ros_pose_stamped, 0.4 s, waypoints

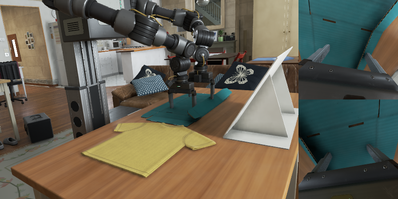R 451 47 15, 0 0 -100, -99 11 0, 110. L 504 170 44, -2 0 -100, 99 -13 -2, 110. Base. Camera 862 -961 338, -49 84 -24, 87 49 -8
right_pose: {position: {x: 0.4509, y: 0.0472, z: 0.0148}, orientation: {x: -0.666, y: 0.746, z: 0.001, w: 0.002}}
right_gripper: {position: 0.1098}
left_pose: {position: {x: 0.5041, y: 0.1695, z: 0.0437}, orientation: {x: -0.752, y: -0.658, z: 0.008, w: 0.009}}
left_gripper: {position: 0.1100}
base: {forward: 0.0000, left: 0.0000, turn_left: 0.000}

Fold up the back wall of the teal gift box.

right_pose: {position: {x: 0.4532, y: 0.0449, z: 0.0047}, orientation: {x: -0.660, y: 0.752, z: 0.000, w: 0.000}}
right_gripper: {position: 0.1100}
left_pose: {position: {x: 0.5020, y: 0.1706, z: 0.0366}, orientation: {x: -0.754, y: -0.656, z: 0.020, w: 0.023}}
